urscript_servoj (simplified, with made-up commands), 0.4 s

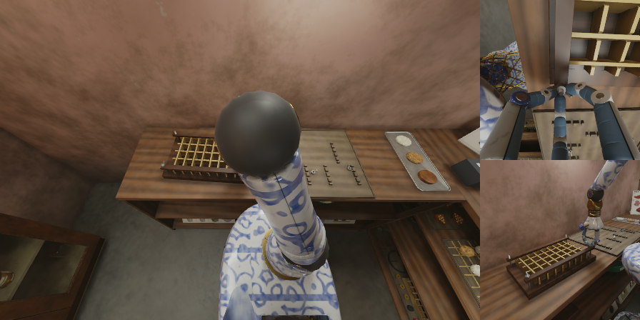R joints -70 23 -54 132 31 38 24, 366 124 93, 0 1 -100, 85 -53 0, 8, tips 0 -13 146, 19 8 147, -2 1 140. Torso joints 497. Base. Head 0 57. Camera 9 151 728, 54 0 -84, 0 -100 0
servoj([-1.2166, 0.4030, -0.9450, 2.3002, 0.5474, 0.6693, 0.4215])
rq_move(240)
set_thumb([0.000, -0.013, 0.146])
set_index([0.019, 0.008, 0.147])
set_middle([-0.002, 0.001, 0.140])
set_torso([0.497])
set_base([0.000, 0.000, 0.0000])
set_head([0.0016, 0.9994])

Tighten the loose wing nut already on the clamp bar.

servoj([-1.2772, 0.4363, -1.0150, 2.3025, 0.5990, 0.6887, 0.6243])
rq_move(255)
set_thumb([0.001, -0.010, 0.144])
set_index([0.001, 0.007, 0.140])
set_middle([-0.004, 0.002, 0.141])
set_base([0.000, 0.000, -0.0001])
set_head([0.0029, 0.9988])
